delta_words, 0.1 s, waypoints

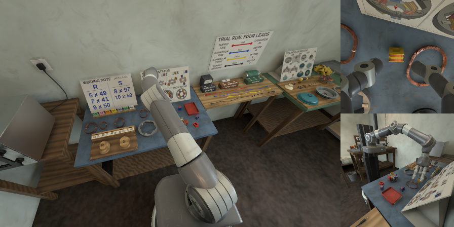R -120 781 769, 4 100 1, 90 -4 44, 43, tips 0 -34 176, 30 125 157, 0 32 178, -30 125 157. Base. Camera 870, 0 77 64, 100 0 0

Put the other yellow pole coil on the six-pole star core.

R right 1 tipaway 0 open 1t500500500i500501500m500500500r500501500 B500500500
